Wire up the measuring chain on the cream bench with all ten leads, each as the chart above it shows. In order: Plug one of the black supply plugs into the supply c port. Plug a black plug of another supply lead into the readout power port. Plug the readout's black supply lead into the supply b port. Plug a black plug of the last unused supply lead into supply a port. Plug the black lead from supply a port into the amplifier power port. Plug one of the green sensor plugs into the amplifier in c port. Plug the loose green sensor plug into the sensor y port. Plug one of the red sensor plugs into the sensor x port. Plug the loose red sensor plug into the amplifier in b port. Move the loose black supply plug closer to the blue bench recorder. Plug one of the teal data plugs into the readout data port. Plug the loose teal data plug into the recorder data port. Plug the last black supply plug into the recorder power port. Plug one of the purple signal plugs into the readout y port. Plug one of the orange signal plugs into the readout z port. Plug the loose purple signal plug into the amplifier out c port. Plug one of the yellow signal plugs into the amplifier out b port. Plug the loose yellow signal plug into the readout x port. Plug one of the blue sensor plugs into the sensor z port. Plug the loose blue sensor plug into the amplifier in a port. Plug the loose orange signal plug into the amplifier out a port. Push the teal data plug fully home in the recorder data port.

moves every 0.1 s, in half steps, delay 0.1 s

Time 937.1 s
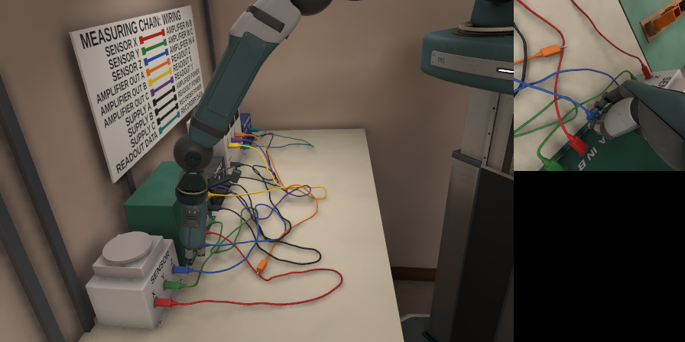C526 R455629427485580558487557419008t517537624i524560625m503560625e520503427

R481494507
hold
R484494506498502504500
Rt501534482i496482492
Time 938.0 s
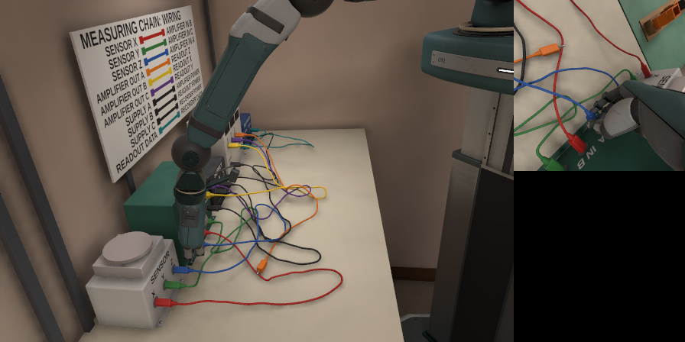C526 R455628427486580559487557419008t519538624i525560625m504560625e520504427

R481492509
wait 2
R476492509500502504500
R473492510
hold
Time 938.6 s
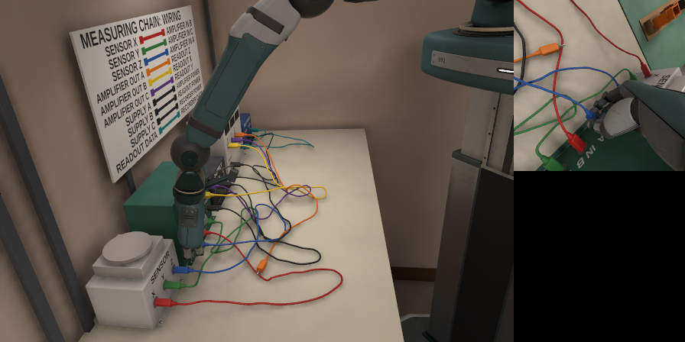C526 R454628428486580559487557419008t520538624i525561625m504561625e520505427

hold
hold
hold
R483490508
R481488509
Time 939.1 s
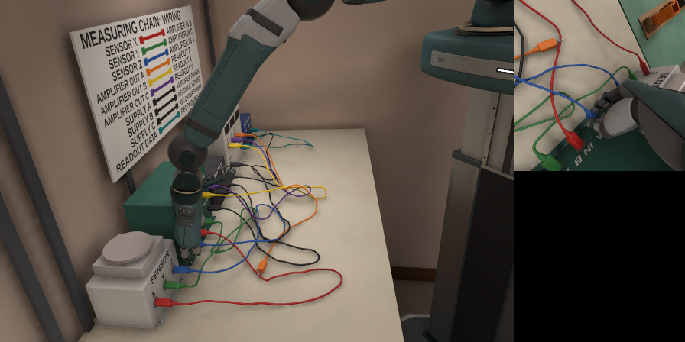C526 R453628428486580559487557419008t520538624i525561625m504561625e520505427

R481488509
hold
hold
R492496503
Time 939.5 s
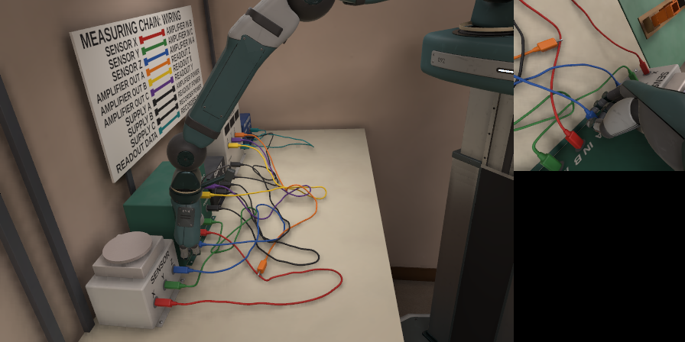C526 R453628428486580559487557419008t520539624i525561625m504561625e520505427

R501500498500500504500
R502500496
hold
hold
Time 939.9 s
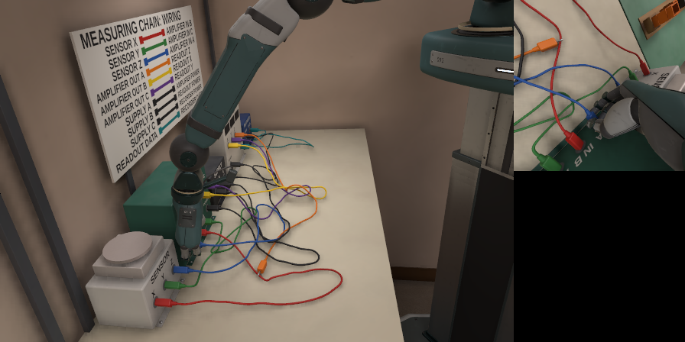C526 R453629428485580558486557419007t519538624i525561625m504561625e520504427

R498498499500500500500t501527487i497487495m501486493
R501500498t500509497i499495499m501495498
R506502496t500499500i500501500m500501500
R512506499500502500500t500497500i500503500m499503500
R512506499t500497499i500506500m499505500
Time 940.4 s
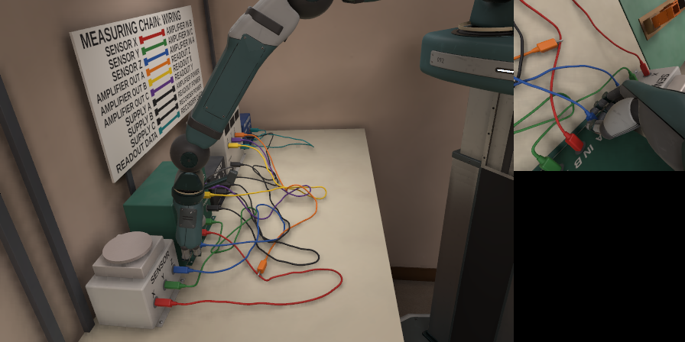C526 R454629427485580558486557419013t518534624i525562625m504562625e520504427

Rt499492499i500507500m500507500
Rt498491500i499503500m502503500
R502500501t497501501i499495500m503495500
Rt498503501i499495500m502495500
